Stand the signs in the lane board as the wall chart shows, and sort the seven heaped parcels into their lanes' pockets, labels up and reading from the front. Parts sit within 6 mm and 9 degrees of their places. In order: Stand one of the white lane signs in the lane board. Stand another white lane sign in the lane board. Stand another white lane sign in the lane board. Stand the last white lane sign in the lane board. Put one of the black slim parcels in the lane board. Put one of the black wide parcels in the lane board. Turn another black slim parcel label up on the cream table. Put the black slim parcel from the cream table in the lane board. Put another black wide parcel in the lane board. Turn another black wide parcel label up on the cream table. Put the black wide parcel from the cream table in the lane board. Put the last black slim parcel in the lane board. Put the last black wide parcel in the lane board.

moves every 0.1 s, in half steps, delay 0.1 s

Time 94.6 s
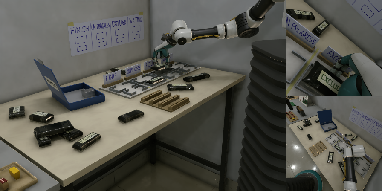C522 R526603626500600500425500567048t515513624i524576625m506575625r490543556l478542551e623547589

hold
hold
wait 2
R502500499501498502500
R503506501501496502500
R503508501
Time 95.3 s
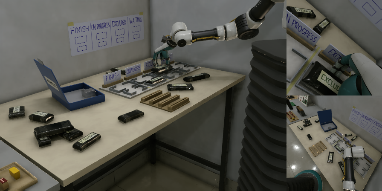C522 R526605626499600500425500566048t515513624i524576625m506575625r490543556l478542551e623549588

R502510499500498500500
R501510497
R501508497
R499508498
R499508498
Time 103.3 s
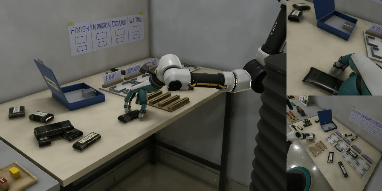C522 R493611496473593476434500575055t515512624i524582625m506582626r490540566l479539560e603575486

Ri500495500m500495500
Rt500504500i500495500m500495500
Rt500504500i500495500m500495500
Rt500504500i500495500m500495500
Rt500504500i500495500m500494500
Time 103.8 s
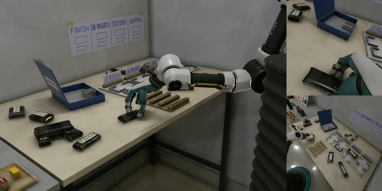C522 R493611496473593476434500575038t515520624i524573625m506573626r490540566l479539560e603575486

Rt500504500i500495500m500494500
Rt500501500i500499500m500499500
R501498497t500510498i499497499m500497498r500500498l500500498
Rt501518496i499493498m500493497r500500497
Rt502523494i499490497m499490496r500500497l501500497
Rt502521494r500500497
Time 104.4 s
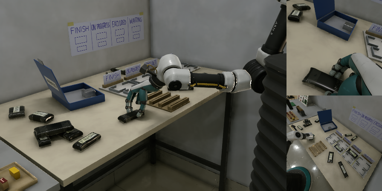C522 R493611496473593476434500575033t515522624i524570625m507570625r490540564l479539558e603575486

Rt502522494i499489497m499488496r500500497l501501497
Rr500500497
Rr500500497l500500498
R499498498r500501497l500500498
hold
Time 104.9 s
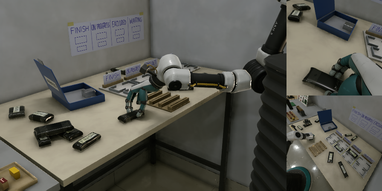C522 R493611496473593476434500575032t515523624i524570625m506570625r490540560l479540554e603575486

Rr500501498l500501498
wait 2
R501484497r500501499l500501499
R499468498502498499500
R497456499509496495500
R494456500516496491500t501520495i499493499r499501499
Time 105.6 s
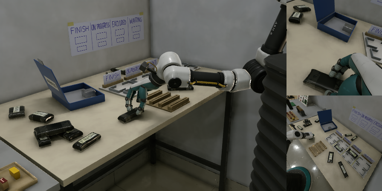C522 R493608496473593476433500575030t516523624i524566624m505570626r490542557l478542551e603575486

R492462500523494487500
R489470499526492483500
R489478499530490480500
R487478500530490480500
R487480500530490480500
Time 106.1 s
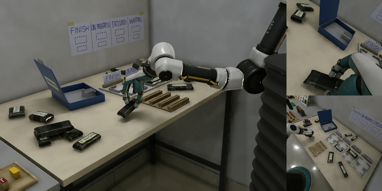C522 R491601497486599494429494570030t516524624i524566625m505570626r490543556l478542551e595574481

R488478502530490482500
R489478499530490482500
R489478499530490482500
R489480499530490480500
R490480501530490480500
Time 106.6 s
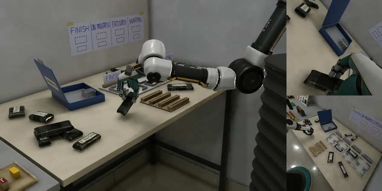C522 R488597498501598518422489561030t516524624i524566625m505570626r490543556l478542551e586571473

R490484501532490482500
R491488499530490482500
R491494499530490482500t500520495m500487495
R489496499530490482500
R490500501530490482500
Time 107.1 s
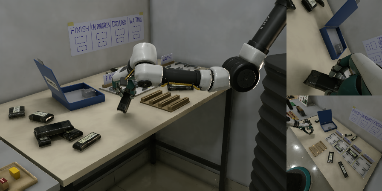C522 R486594500513590542415488552030t515524624i524566625m505570626r490543556l478542551e579567468

R490498501530490482500
R492500500528490483500
R492500500530490482500
R492502500530490482500
R492502500530490482500
